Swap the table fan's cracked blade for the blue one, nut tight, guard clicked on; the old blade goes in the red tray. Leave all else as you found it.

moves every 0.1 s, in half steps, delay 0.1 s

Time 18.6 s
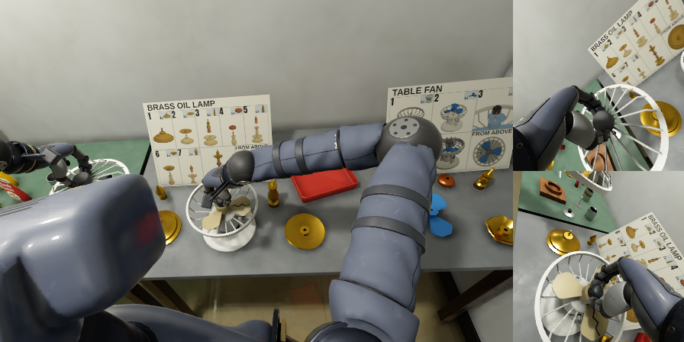C549 R463664366500600500422500563020t514528624i524563625m506564625r490542556l478542551e555586333 L379633367501600500492500400032t515479624i524431626m506432626r490457556l478458551e330573277

hold
R500500500500498500500t501509498i499495498m500495498
Rt500503500i500498500m500498500
R500500500500500500500t500499500i500501500m500501500
R500500500500504500500t500498500i500502500m500503500
R500500500500510500500t500497500i500504500m500504500
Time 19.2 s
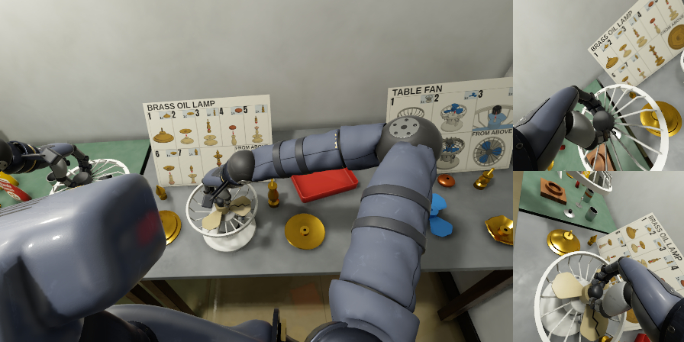C549 R463664366500600500422500563023t514527624i524564626m506565625r490542556l478542551e555586333 L379632367501600500492500400032t515479624i524431626m506432626r490457556l478458551e330573277

R501500498500520500500t500496500i500505500m500505500
R501500498500550500500t500495500i500508500m500506500r500498503l500499501e495540509
R500498500500582500500r500498506l500498505
R499498502500598500500t501498500i499503500l500499504
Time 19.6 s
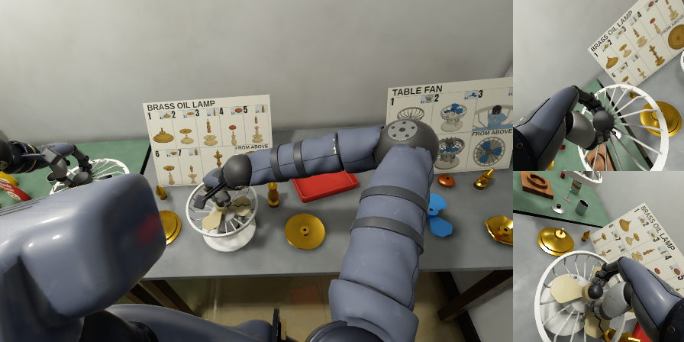C549 R463664366500600499436501577032t514523624i524570626m506570625r491542557l478541551e554590334 L379632367501600500492500400032t515479624i524431626m506432626r490457556l478458551e330573277

R497498501503602499500l500499502
R497500501503602499500r500500502l501498503
R498500499501602498500r500500502
R501500498499604497500e406510519
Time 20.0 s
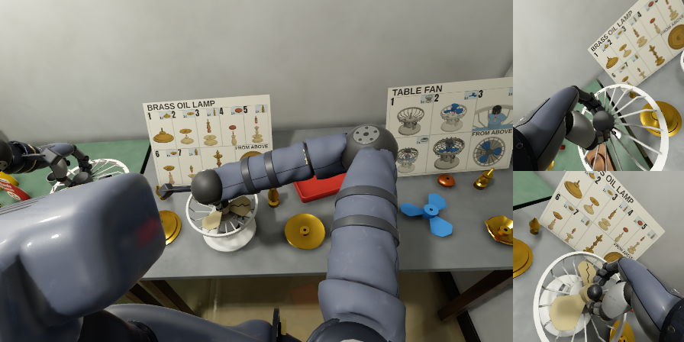C549 R463664366499600500516500599037t515521624i523573626m506573625r491540563l479538557e535596341 L378633367501600500492500400032t515479624i524431626m506432626r490457556l478458551e330573277

R501500498499604497500r500500502l500500501e406506512
R498500499501604498500l500501501e414506506
R498500499500602500500r499500502
R500498500500602500500l500501501
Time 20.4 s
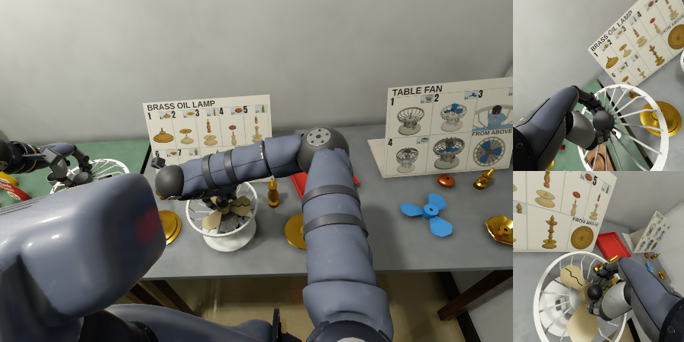C549 R463664366499600500582500558037t515521624i523573626m506573625r491540565l479538558e518598343 L378633367500600500492500400032t515479624i524431626m506432626r490457556l478458551e330573277

R503500499498602499500r500500501e448520498 Lt502465488
R501500498498602499500e453498498
R500500500501602498500e461492496
R500500500501602498500e475500499
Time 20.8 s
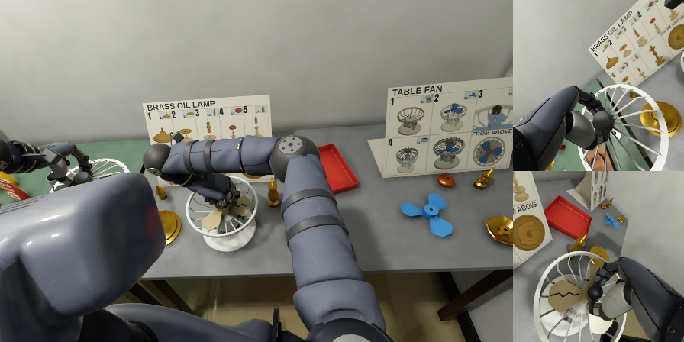C549 R463664366499600500600501493037t515521624i523573626m506573625r490540566l479539559e510601342 L379632367500600500492500400032t515479624i524431626m506432626r490457556l478458551e330573277

R500500500500602500500
R502500501499602502500
R502500501499600502500
R502500501500600500500
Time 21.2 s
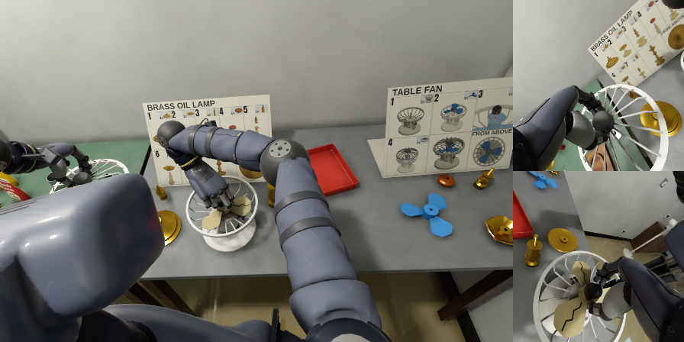C549 R463664366500600500566500425037t515521624i523573626m506573625r490540566l479539559e508603342 L378633367501600500492500400032t514479624i524431626m506432626r490457556l478458551e330573277

R503500499500598500500t500504500i500496500m500497500e558510503
R503500499500570500500t500512500i500488500m500488500
R503500499500536500500t500512500i500487500m500488500
R500500500502516501500t500503499i500498499m500499499
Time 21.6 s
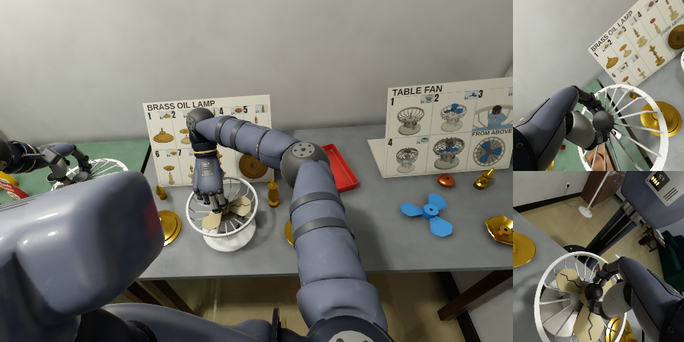C549 R463664366500600500501500400023t515527625i523565626m507565626r490540566l479539559e518606343 L379632367501600500492500400032t514479624i524431626m506432626r490457556l478458551e330572277

R500500500502508501500t501506498i500500499m500500498r500500498l500500499
R500500500500500500500t502511496i499498498m499497497r500500497l501500497
R501500498499488502500t502513496i499495498m499495498r500500497
R501498498500452500500t502513496i499493498m500494498r500500497l501501497
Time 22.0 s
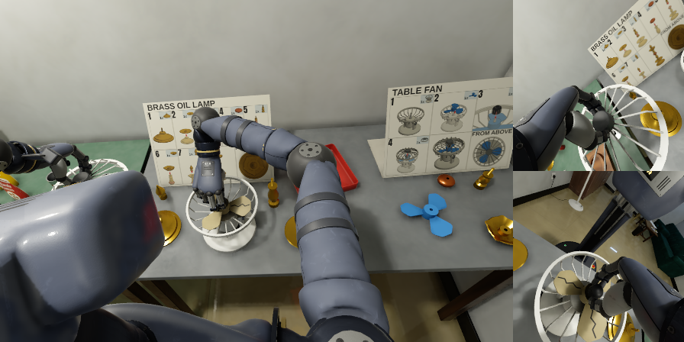C549 R463664366500600500498500400021t515529624i523564625m506565624r490540564l479539557e518606343 L379633367501600500492500400032t514479624i524431626m506432626r490457556l478458551e330572277

R499498497500414500500t501512497r500500497
R499498497500398500500r500500497l500500498
R501498498500394500500i499495499m500495499r500500497l500500498
R501498498501392498500t500513497l500500498 Lt505465488m499517493
